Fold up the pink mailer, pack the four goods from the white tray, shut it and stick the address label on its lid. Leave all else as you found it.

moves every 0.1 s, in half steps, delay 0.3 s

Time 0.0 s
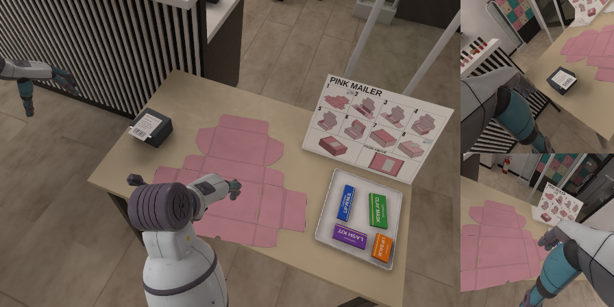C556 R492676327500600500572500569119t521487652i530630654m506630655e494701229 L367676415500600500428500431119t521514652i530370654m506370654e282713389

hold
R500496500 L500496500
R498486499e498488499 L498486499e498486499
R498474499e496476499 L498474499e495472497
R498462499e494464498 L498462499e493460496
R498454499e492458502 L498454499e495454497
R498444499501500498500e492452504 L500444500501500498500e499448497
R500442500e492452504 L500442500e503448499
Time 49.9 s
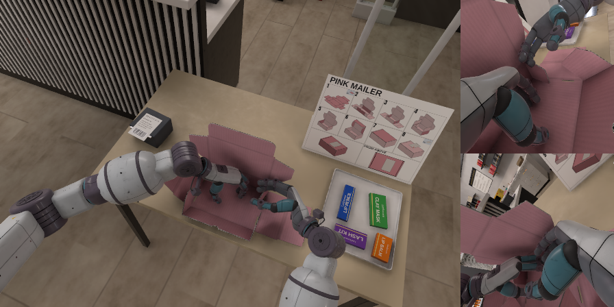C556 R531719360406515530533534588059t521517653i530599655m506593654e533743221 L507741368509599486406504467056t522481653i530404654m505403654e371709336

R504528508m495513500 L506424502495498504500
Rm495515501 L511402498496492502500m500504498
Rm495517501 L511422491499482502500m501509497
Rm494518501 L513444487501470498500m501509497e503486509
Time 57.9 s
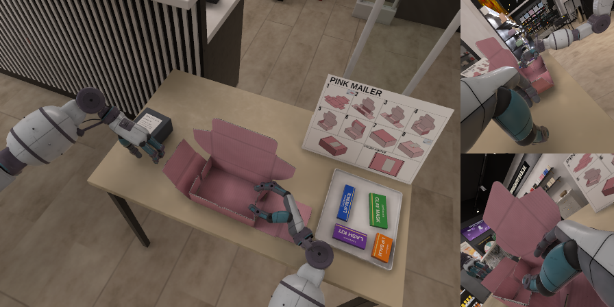C556 R529727358406516531529483594049t531528653i530594655m508600654e519750220 L434722396523597492409524533055t522480653i530404654m506404654e326691332

R501524510498504503500
R499524512497504501500
R499524512497506501500
R501524513498506503500
hold
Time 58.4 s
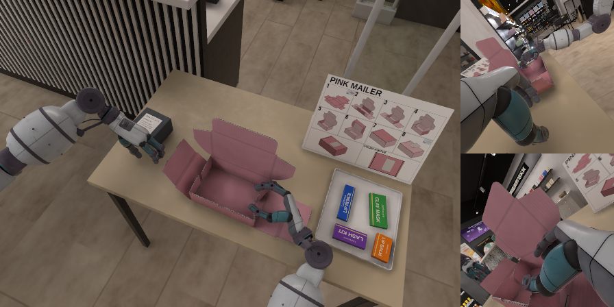C556 R529727359407516533530483594049t531526653i530594655m509598654e518750221 L434722396523597492409524533055t522480653i530404654m506404654e326691332

hold
hold
L518530534498506496500
L534552557496512492500
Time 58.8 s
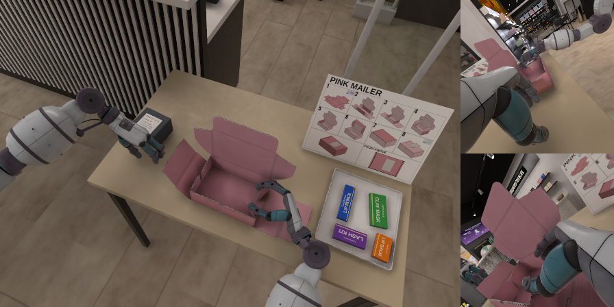C556 R529727360408516536533482593050t530524653i530594655m509596654e517750221 L434722395523597492409524533055t522480653i530404654m506404654e326691332

L556548539492510490500
L565518503493504488500
L570488477494500484500
L572472468492500480500e521520497
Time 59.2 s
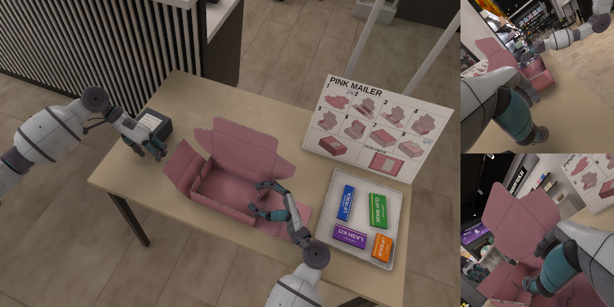C556 R529727360408516536533482593050t530524653i530594655m509597654e517750221 L438728402526596489412528537055t522480653i530404654m506404654e337695336

L580472467489500476500
L588484465489502473500
L599498460489502476500
L605506457492502480500m500499500e553542489
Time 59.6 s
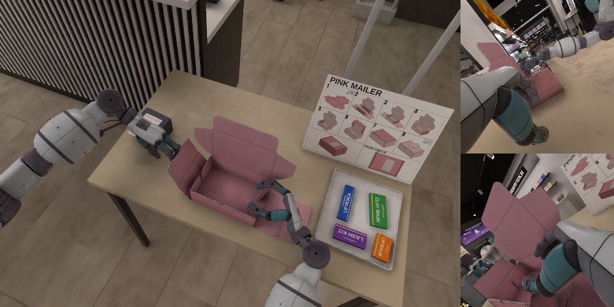C556 R529727360408516536533482593050t530525653i530594655m509597654e517750221 L453724397537591483416541536055t522480653i530404654m506404654e343699336

L609512455494500487500e555534493
L600514458496500492500e552526494
L567510472e535516497
hold
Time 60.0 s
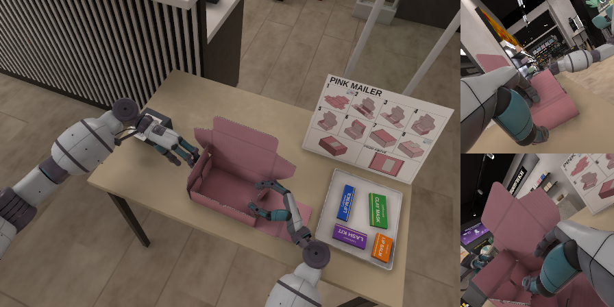C556 R529727360408516536533482593050t530525653i530594655m509597654e517751221 L473723388550583477424555534055t522480653i530405654m506404654e353707334

hold
hold
hold
L502506504502500504500t500499500i500501500
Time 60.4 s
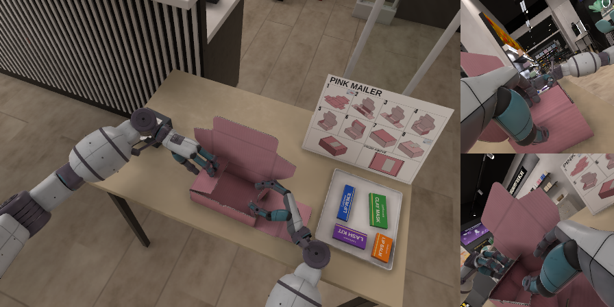C556 R529727360408516536533482593050t530525653i530594655m509597654e517750221 L484724383552582476425557533055t522480653i530404654m506404654e358709334

L501508506503500507500t500495500i500504500m500504500
L502514508506500513500i500505500
L501522510507500519500t500495500i500505500m500505500
L503526509507500522500t499496500i500504500m500505500
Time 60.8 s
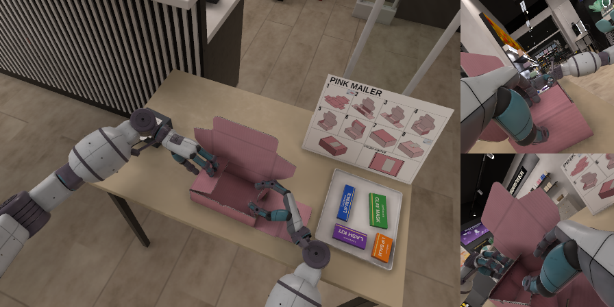C556 R529727360408516536533482593050t530525653i530594655m509597654e517750221 L484724383552582477425557534055t522480653i530404654m506403654e358709334

L506530509509500523500t499496500i500505500m500505500
L506530509511500524500t500496500i500499500m499500500
L507532507511500524500t500496500m500498500
L507532507510500521500t500496500
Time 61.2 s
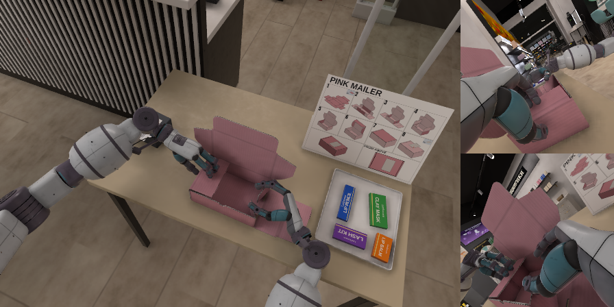C556 R529727360408516536533482593050t530525653i530594655m509597654e517750221 L483727384543588480419547536046t522474653i530409655m506406655e358706336

L507534507508500520500t500496500
L506530506508500520500t500496500
L504528505508500517500t500496500i499500500
L505524503507500514500t500496500
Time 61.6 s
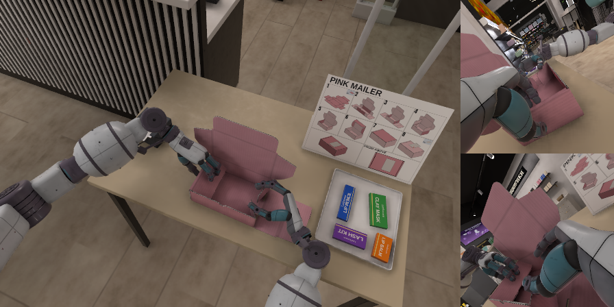C556 R529727360408516536533482593050t530525653i530594655m509597654e517750221 L483734385527595487413530539042t521469653i530407655m506405655e361702339

L505520503505500511500t500497500
L503514502503500507500t500496500
L501512503i501500500e498494503
L499508504498500496500t500501500
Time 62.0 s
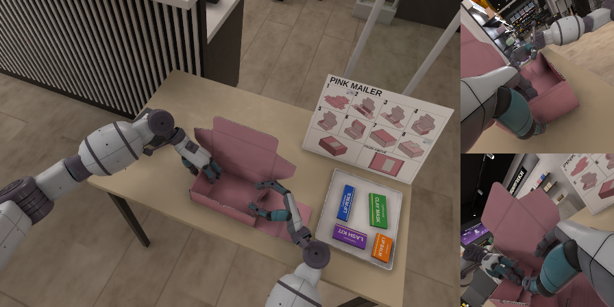C556 R529727360408516536533482593050t530525653i530594655m509597654e517750221 L484738385516598492410518540038t522464653i529406655m506405655e363700341

L498506506495500489500t501489497i500510499m500505499
L496508507493500486500t502476491i500519496m500510497
L493508507492500483500t504466486i500525494m500513497
L497504505491500482500i500519495
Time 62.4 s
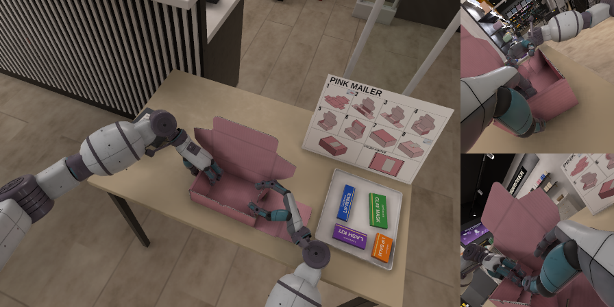C556 R529727360408516536533482593050t530525653i530594655m509597654e517750221 L484739385515599493410517540036t522462654i530405655m506405655e362699341

L499504504492500483500t504471488i499519495m500507499
L502500504495500489500m500508498
Li499519495m500508498
Lt504472488i500519495m500508498
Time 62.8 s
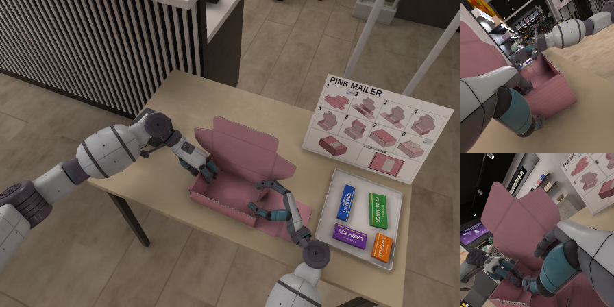C556 R529727360408516536533482593051t530525653i530594655m509597654e517750221 L482740386528595487413531539019t522454651i530414654m506413653e360704338

hold
Lt504471488
Lt504470487i500516495m500506499
R501512503t492496500i500501500m497501500e490504501
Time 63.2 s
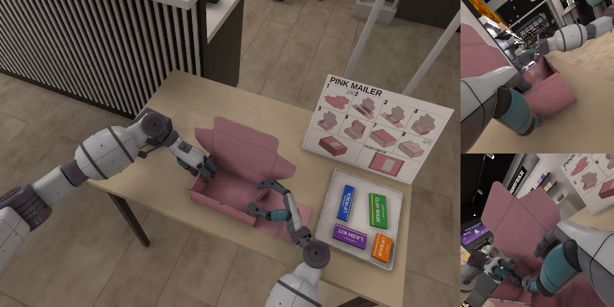C556 R529727360408516536533482593051t530525653i530594655m509597654e517750221 L482740386530594486414533538012t522452651i529419653m506418652e360705337

R501498503t492494500i500503500 L508500498501502503500
R498480503t492493500i500505500m497502500 L511502498503502507500t504471487i499515495m501505498
R496460502t494494500 L512500496506500513500i499516495m501506498
R476438496494508498500t496496500 L509500494508500517500t503475488i499517494
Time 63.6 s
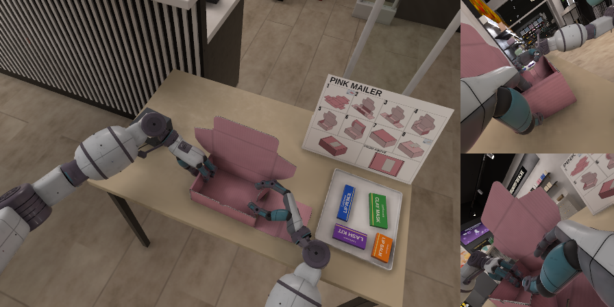C556 R530727360408516536533483593052t528523653i530594655m508598654e516751221 L482740386530594486414533538006t522448651i530423653m506421652e360705337

R449424490488516492500t499498500 L505498496509500518500i500518494m500508498
R419440485482526488500 L502500497507500514500m500509497
R401464482478532486500t501500500e506508430 L501502498505500511500
R388488483481532489500e498510431 L500502500503500507500
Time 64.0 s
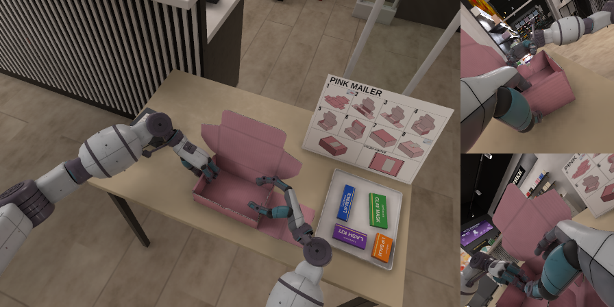C556 R527717360409518538536486592062t521517653i530599655m506599654e518751219 L484740386521597490411523540004t522445650i530422653m506420652e362701340

R379498491489530498500e451520458
R371508503496526507500e426526475
R364512513501522513500e434520480
R370518519504518515500e446514483
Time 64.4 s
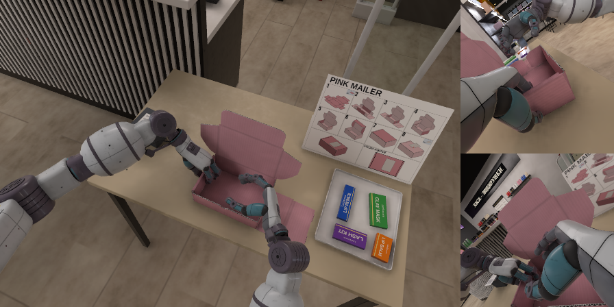C556 R507711358421531553554494584062t521516653i530599655m506599654e514753207 L483740386514599493410516540003t522446650i530423653m506421652e363699341

R380536521506516513500e442514486
R406540519505512511500e450510488
R447528511e471506493
R483510503e492502497
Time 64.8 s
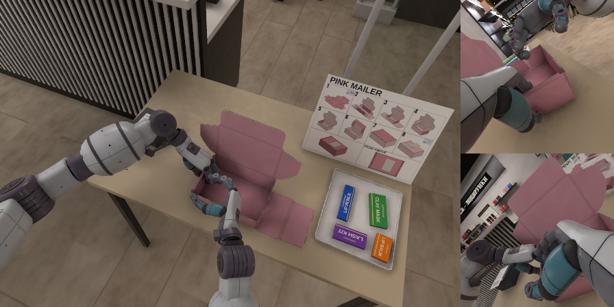C556 R481713361428524565566499575062t522516653i530599655m506599654e501757204 L483740386514599493410516540003t522446650i530423653m506421652e363699341

Re503500499
Lt503475489i499518494m500509497
hold
hold
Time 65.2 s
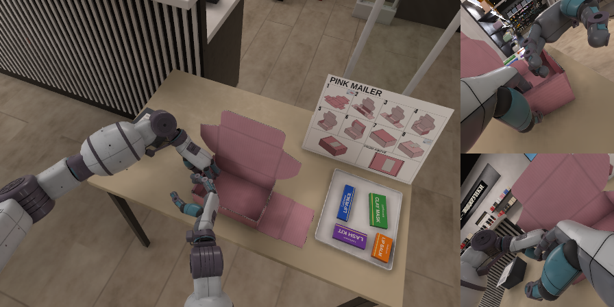C556 R471717363430521568570500572062t522516653i530599655m506599654e497758203 L483740386514599493410516540003t522446650i531423653m506421652e363700341

R502502501 Lt504474488m501510496
R503502502
hold
hold
R499502502
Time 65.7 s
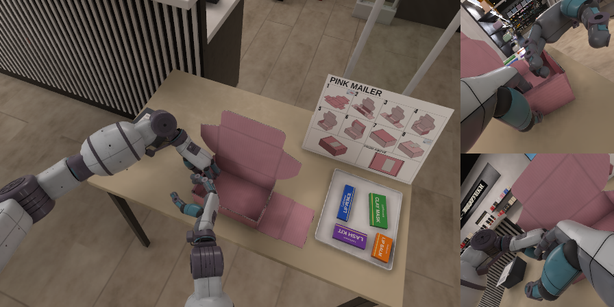C556 R472718363430521568569500572062t522516653i530599655m506599654e498758203 L483740386514599493410516540003t522446651i530423653m506421653e363699341

hold
Lt503476489
R500510500e513498494 Lt502482493i499513496m500508497
R500524500e529494488 Lt501489496i499509497m500506497
R500532500e529494486 Lt501493498i499506499m500504498
R500530500e513498487 Lt501495498i500504499m500503498
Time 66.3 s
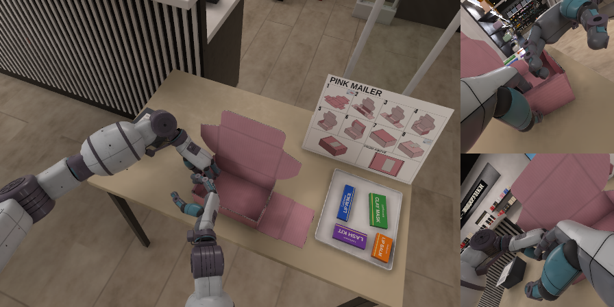C556 R472718363430521568569500572062t522516653i530599655m506599654e498758203 L483740386514599493410516540003t522446651i530423653m506422653e363699341

R498528499e502500489 Lt501496499i500503499m500502499
R500532500m498500501e498502489 Lt501497499i500502499m500502499
R499536502m498499501e498502489 Lt501498499m500502499
R501538503e497502491 Li500502500m500501500
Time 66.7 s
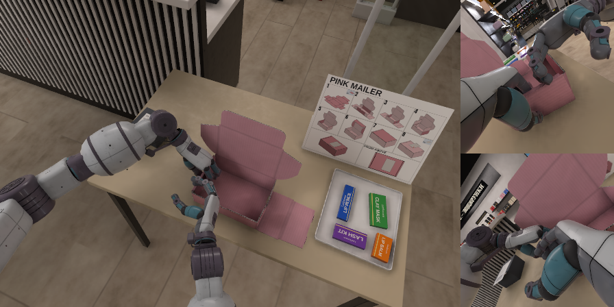C556 R472722363430520568569499572063t522516653i530599655m508600654e502757201 L483740386514599493410516540005t522447652i530422654m506421653e363699341

R499540504m495499501e497502493 Lt501498500i500501500
R501540506e496502495 Lt501498500
R501540506m492498500e496502495
Rm491497500e495502497 L502504504
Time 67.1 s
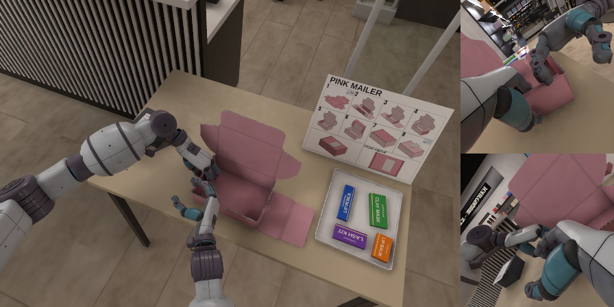C556 R472724362430519569569496572063t522516653i530599655m512600654e502757200 L483740386514599493410516540006t521448652i530421654m506421653e363699341

Rm490497500
Rm489496500
hold
R506532506t500499500i500502500m488497500 Lt502493498i500505499m500503499
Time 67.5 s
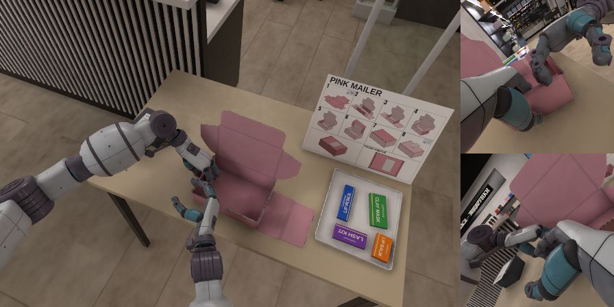C556 R471724362430519569569493572063t522516653i530599655m513601654e502757199 L483740385514599493410516540007t521448652i530421654m506420653e363699341

R515518503484502509500m488497500e503500499 Lt503483493i500512496m500506497
R522500500m488497500e505500503 Lt504474488i500517494m500510496
R519482501487504508500t500499500m489498500e502500511
R532462495489502505500m490499499e522494514 Lt503477489
R563444484491496499500m493501499 Li499517494
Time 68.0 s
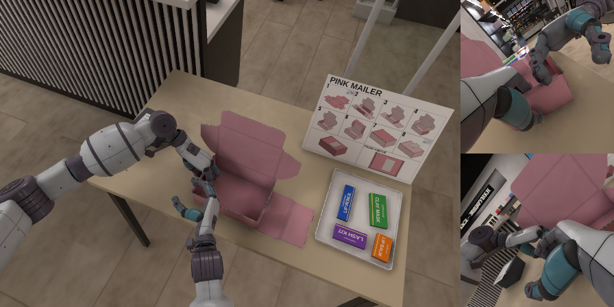C556 R472723362430519569569494572064t522516653i530600655m509600655e503757200 L483740385514599493410516540005t521447652i530422654m506421653e363700341

R601440478492490494500m500502499e625458504 Lt503477490
R625458478492484487500m507503500e628452496
R631476479492480483500m508502501e608452493
R626486483496474478500m506501501e601450493
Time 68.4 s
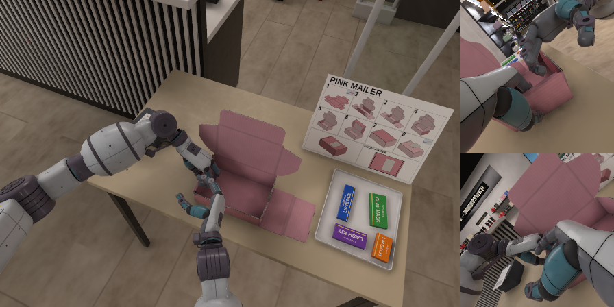C556 R478716361430521568569498572064t521515653i530601655m497598654e511755202 L483740386514599493410516540003t522446651i530422654m505422652e363700341

R613492486501468474500e621432492
R590496490506460466500e640408495
R575500492510454459500e634400505
R568502492513452456500e603412518
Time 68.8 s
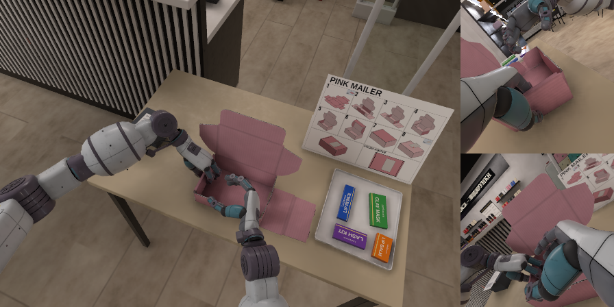C556 R506710356424534555556493583065t521515653i530601655m505601655e540742201 L483740386514599493410516540003t522446651i529422654m505422652e363699341

R562506493513452456500e570434532
R558504493513450456500e549448545
R556504492513450456500
R558504493513450456500 Lt502478490m501509496
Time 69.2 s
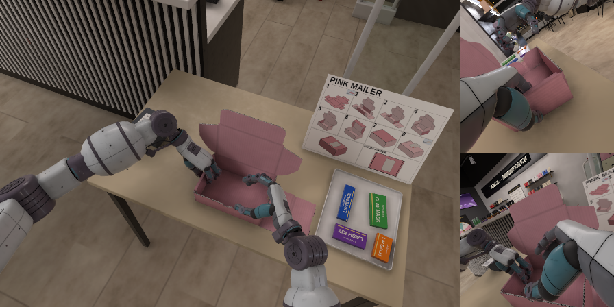C556 R521710354422553534523474594065t521515653i530601655m505601655e562725204 L484740386514599493410516540003t522446651i529422654m505422652e363699341

R557504494511450455500
R555504493511450455500
R555506493511452455500
R553506492511452455500
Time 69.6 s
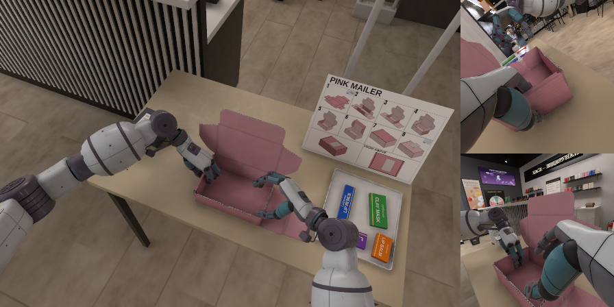C556 R532711351432571517487465593065t521515653i530601655m505601655e567718211 L483740386514599493410516540003t522446651i529422654m505422652e363699341

R553506492511450455500
R554506491511450455500
R554508491510452452500
R553510489510452452500e525440531
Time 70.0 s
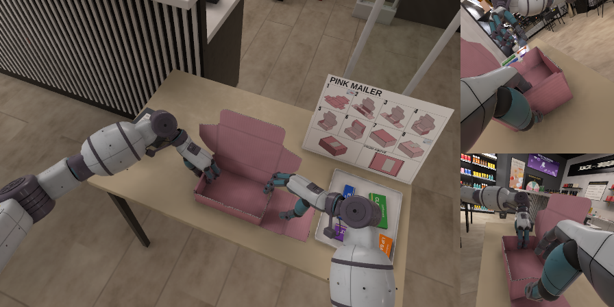C556 R545713349456590504442468575065t521515653i530601655m505601655e573706225 L483740386514599493410516540003t522446651i529422654m506422652e363699341

R544508491508458459500e523448523
R528504494504476476500e514470512
hold
Lt502479490m501510495
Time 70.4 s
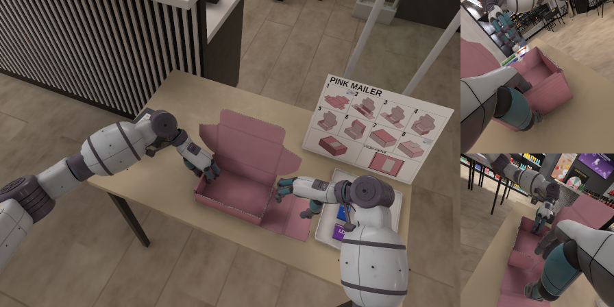C556 R557714347486599503413486548065t521515653i530601655m505601655e578695231 L483740386514599493410516540003t522446651i529422654m506422652e363699341

R499500502500500500500
hold
hold
hold
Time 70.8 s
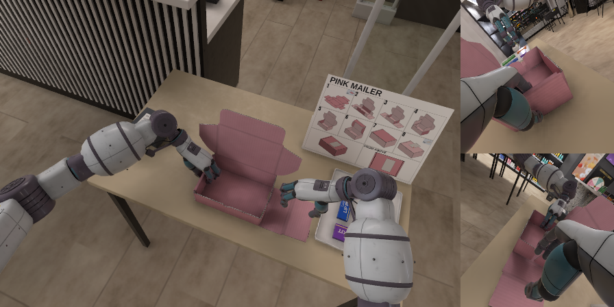C556 R560715346492600504409491542065t521515653i530601655m505601655e578694232 L483740386514599493410516540003t522446651i529422654m506422652e363700341

hold
R498500499
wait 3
R482500502 L484502506
R462500506500502500500 L466502511500502500500e476492501
R446500509 L448502516500504500500
R442500512500504500500 L445502518
